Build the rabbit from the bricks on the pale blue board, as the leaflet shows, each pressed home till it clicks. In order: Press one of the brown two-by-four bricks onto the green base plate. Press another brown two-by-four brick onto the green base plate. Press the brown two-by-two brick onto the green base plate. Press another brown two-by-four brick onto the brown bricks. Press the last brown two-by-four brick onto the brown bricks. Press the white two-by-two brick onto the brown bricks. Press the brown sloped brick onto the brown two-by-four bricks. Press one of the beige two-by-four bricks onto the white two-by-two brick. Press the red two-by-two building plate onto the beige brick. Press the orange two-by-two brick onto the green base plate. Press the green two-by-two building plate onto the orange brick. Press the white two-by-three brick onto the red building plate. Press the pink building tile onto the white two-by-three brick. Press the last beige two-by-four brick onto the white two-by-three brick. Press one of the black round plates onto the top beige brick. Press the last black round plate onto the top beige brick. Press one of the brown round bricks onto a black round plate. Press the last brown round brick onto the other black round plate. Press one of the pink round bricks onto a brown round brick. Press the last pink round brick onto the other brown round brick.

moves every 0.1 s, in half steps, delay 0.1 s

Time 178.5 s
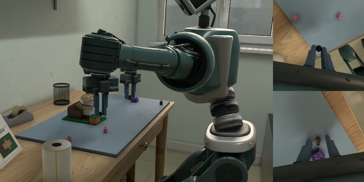C514 R497606654501600499571500571036e569536666 L470583507501600499591500542015e477521432

L466486582
L464486581
L462486580
L464488578e473484576
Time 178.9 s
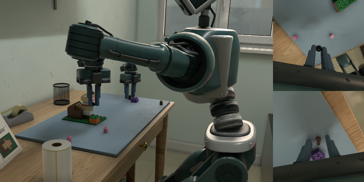C514 R497606654501600499571500571036e569536666 L462580524501600499591500542015e466517449

L466490578e479484575
L470490580
L476494583502500501500
L481496585
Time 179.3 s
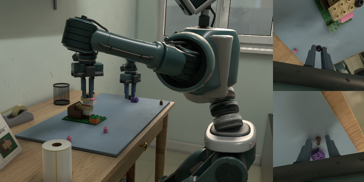C514 R497606654501600499571500571036e569536666 L455578541501600499591500542015e461514466

L487502581
L493512561
L496518535
L497514513
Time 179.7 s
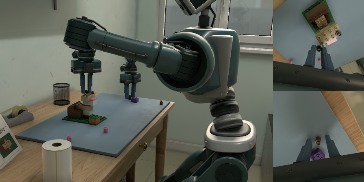C514 R497606654501600499571500571036e569536666 L452578557501600500591500542015e459515483

hold
hold
hold
L503500500
L504502501
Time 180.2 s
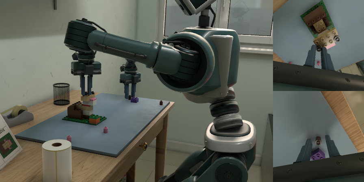C514 R497606654501600499571500571036e569536666 L452580560500600500591500542015e459516484

L504502501
L504502501
L504502501
L504502501
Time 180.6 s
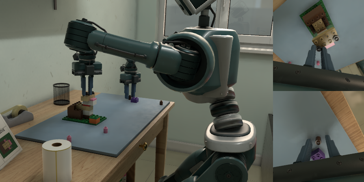C514 R497606654501600499571500571036e569536666 L453580560500600500591500542015e459516484

hold
hold
hold
L497502500
hold
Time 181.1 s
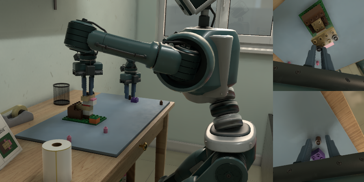C514 R497606654501600499571500571036e569536666 L453581560500600500591500542015e459516484

L498504499
hold
L500502500
L500504500
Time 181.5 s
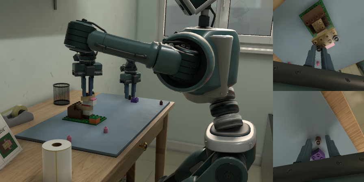C514 R497606654501600499571500571036e569536666 L453581560500600500591500542015e459517484

hold
hold
L500504500
L500508500
L502512501
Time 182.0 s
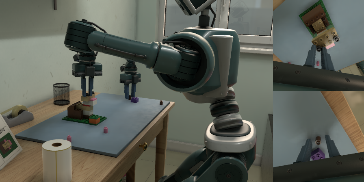C514 R497606654501600499571500571036e569536666 L453581560500600500591500542015e459517484

L502512501
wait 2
L502506501
L502502501
L503500500
L503498500
L500496500
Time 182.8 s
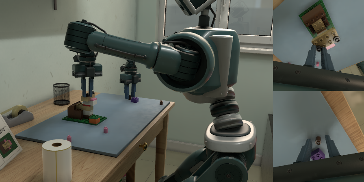C514 R497606654501600499571500571036e569536666 L453582560500600500591500542015e459517484

hold
hold
L500498500
hold
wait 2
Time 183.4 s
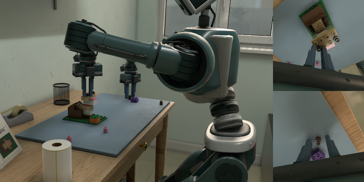C514 R497606654501600499571500571036e569536666 L453582560500600500591500542015e459517484

L500500500
L500502500500500500515
L500502500500500500510
hold
hold
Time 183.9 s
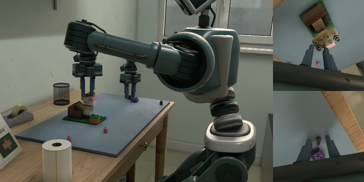C514 R497606654501600499571500571036e569536666 L453582560500600500591500542025e459517484

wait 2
L498482496
L497466488500498500509e504476485
L493470457500494500500
L488486424500490500500
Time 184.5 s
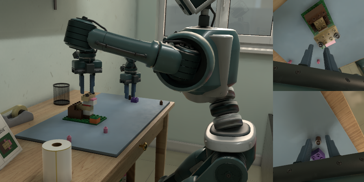C514 R497605654501600499571500571036e569535666 L453577558500600500590500543033e459515483

L484496408500488500500
L485502406500488500500
L488516409498486499500
L487530413498484499500
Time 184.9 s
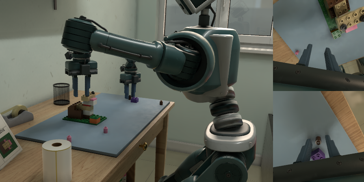C514 R497606654501600499571500571036e569535666 L450577541500600501587500550034e461515465

L486546420498484499500e520520429
L487558426500484500500e521522438
L487560429500482500500
L488560432500482500500
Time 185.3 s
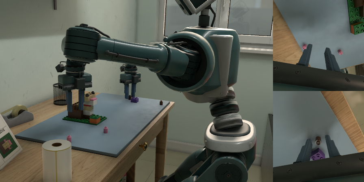C514 R497606654501600499571500571036e569535666 L447588521500600500579500561034e465519450

L489564433500484500500
L490566439500486500500
L494558459500490500500
L498546483
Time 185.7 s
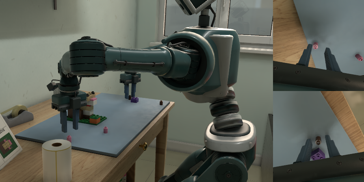C514 R497606654501600499571500571036e569535666 L444601507500600501571499570034e470526439

L500524497
hold
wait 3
R500500500500500500464
hold
